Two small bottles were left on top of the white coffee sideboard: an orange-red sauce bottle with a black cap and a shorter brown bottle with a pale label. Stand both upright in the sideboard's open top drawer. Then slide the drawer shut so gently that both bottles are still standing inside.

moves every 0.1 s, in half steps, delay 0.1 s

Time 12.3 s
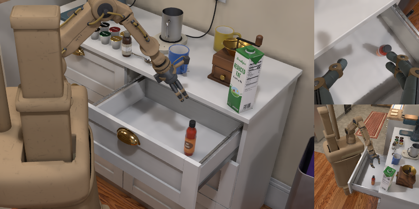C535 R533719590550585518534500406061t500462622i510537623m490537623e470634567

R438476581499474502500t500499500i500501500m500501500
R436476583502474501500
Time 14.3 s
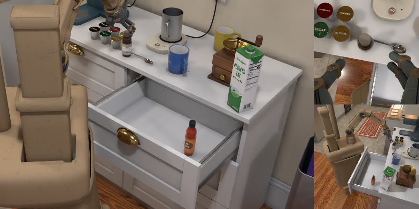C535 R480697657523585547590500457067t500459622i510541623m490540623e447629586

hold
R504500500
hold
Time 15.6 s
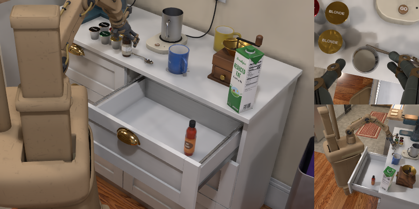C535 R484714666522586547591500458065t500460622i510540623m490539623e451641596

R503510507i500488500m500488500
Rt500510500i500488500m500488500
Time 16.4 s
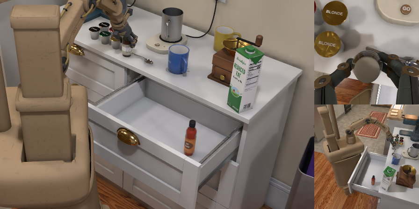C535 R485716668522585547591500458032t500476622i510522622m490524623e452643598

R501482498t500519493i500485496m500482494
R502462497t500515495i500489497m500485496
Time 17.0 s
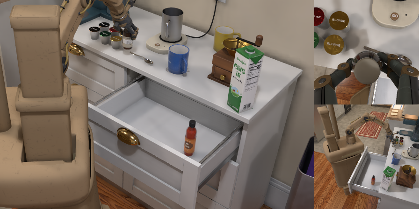C535 R486705665523585547590500456032t500476622i510522622m490524623e451638594

Rt500522492i500484495m500480494
hold
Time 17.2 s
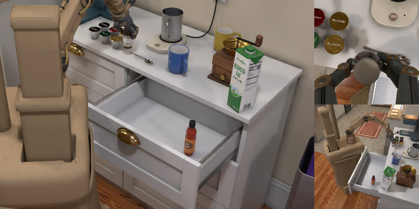C535 R486705665523585547590500456031t500476622i510521622m490524623e451637593

R500498496
R508498472499504502500
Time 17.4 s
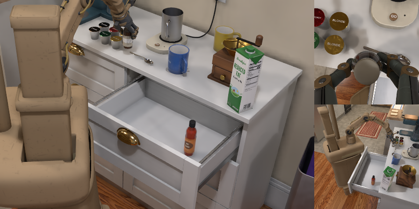C535 R486705665523585547590500456031t500476622i510521622m490523623e451637593

R518500445497510501500
R525506422497516501500
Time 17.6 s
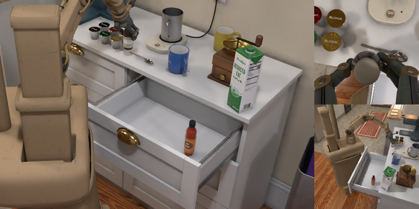C535 R487705660524586546589500454031t500476622i510521622m490523623e451636592

R529512408496518502500
R529524405496520502500
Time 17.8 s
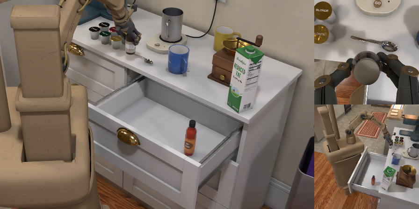C535 R490705651526586544586500448031t500476622i510521622m490523623e451632587

R529536408496522502500
R529548412496522502500
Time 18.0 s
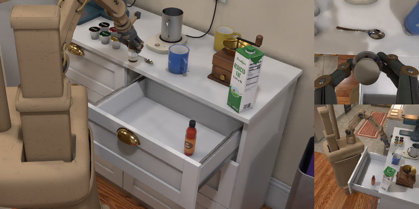C535 R493709640529586541581501442031t500476622i510521622m490523623e451629582

R526560417496520500500
R522570427497518501500
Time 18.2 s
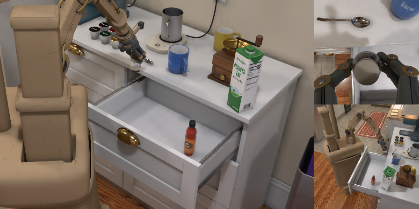C535 R495714631531587538577501436031t500476622i510521622m490523623e453628580

R521578436496518502500
R521586444496516502500
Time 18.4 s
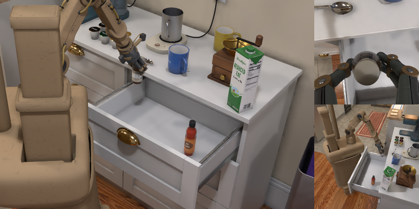C535 R497722623533587536572501431031t500476622i510521622m490523623e455629580

R519592455497512501500
R512598470498508499500
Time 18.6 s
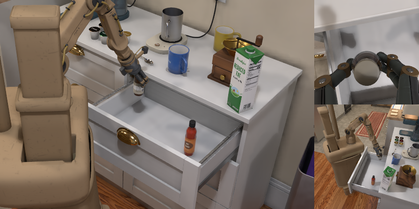C535 R499732618535588533568501427031t500476622i510521622m490523623e460633582

R506602483498506499500
R503600492
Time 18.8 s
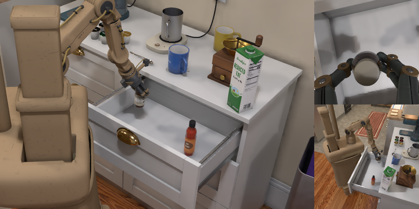C535 R500744615535588532566500425031t500476622i510521622m490523623e466641585

R499592497
R498572499
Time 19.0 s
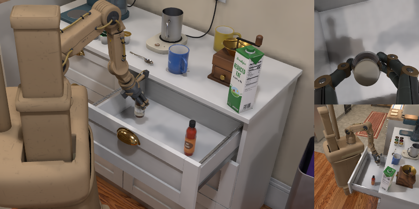C535 R500755614536588531566500425031t500476622i510521622m490523623e471650588

R500550500
R500534500
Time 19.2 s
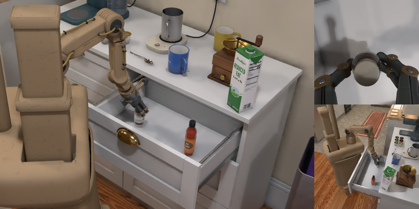C535 R500762614536588531566500425031t500476622i510521622m490523623e473658590

R500522500
R500510500
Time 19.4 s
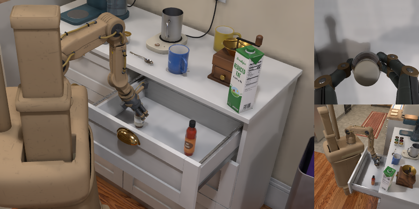C535 R500765614536588531566500425031t500476622i510521622m490523623e474662591

hold
hold
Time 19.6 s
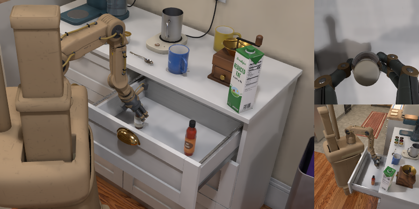C535 R500766614536588531566500425031t500476622i510521622m490523623e474663591

Rt500517495i500489497m500485496
Rt500506499i500496499m500495499
Rt500499500i500501500m500501500
Rt500499500
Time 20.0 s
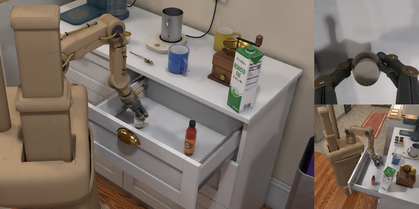C535 R500766614536588531566500425032t500476622i510521622m490523623e474663591

Rt500499500i500502500m500502500
Rt500498500i500502500m500502500
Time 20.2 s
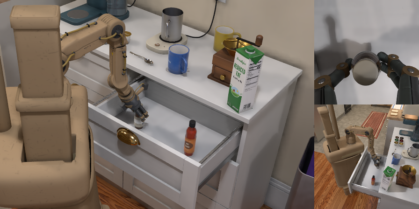C535 R500766614536588531566500425036t500474622i510523623m490525623e474663591

Rt500495500i500507500m500506500
Rt500487500i500513501m500511500
Rt500489500
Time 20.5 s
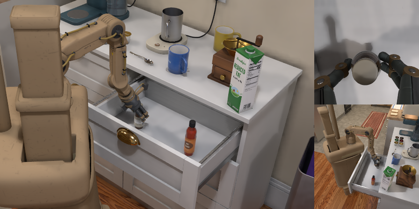C535 R500766614536588531566500425041t500471622i510526623m490528623e474663591

Rt500493500
hold
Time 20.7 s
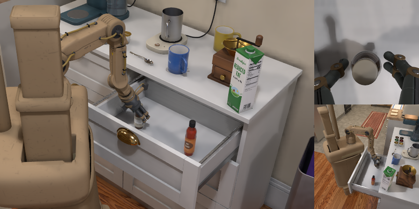C535 R500766614536588531566500425057t500463622i510534624m490535623e474663591

hold
R499498502
R498478499
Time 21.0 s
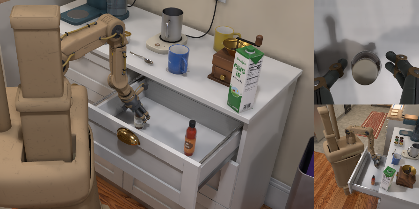C535 R500766614536588531566500425059t500463622i510536624m490536623e474663591

R498454499501500503500
R498430499503496511500
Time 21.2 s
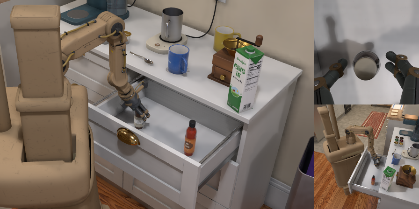C535 R500762614536588531566500425059t500463622i510536624m490536623e474661591

R497410498502492515500
R496400495
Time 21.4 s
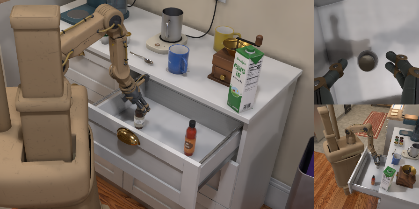C535 R499753614531589533567504426059t500463622i510536624m490536623e473653588

R496398491496500502500
R499402478495504497500t500504500i500497500m500497500
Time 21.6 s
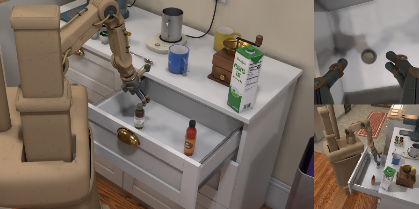C535 R499742613528590533568506427059t500463622i510536624m490536623e470643584

R503410462495504492500t500502500i500498500m500498500
R510434438496504491500t500505500i500495500m500495500
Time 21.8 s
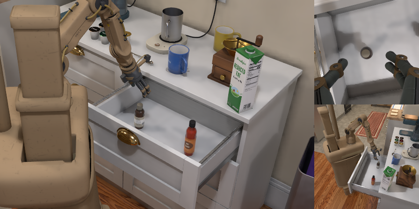C535 R499731609531590531567503426057t500464622i510535624m490536623e464634579

R519460417495504492500t500505500i500495500m500495500
R523482406494504494500t500505500i500495500m500495500
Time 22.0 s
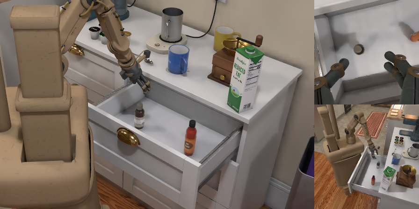C535 R500725601534589530566500425053t500466622i510533624m490533623e460628573

R525496400493506496500t500507500i500493500m500493500
R525502400494506499500t500505500m500495500
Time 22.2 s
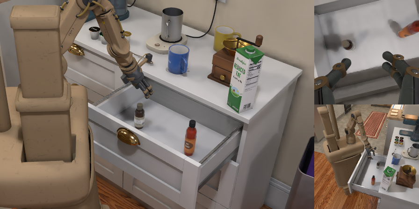C535 R503723590537589528565498424047t500469622i510530624m490531623e459626567

R523502399494506499500t500507500i500493500m500493500
R520504397495506497500t500507500i500494500m500490500
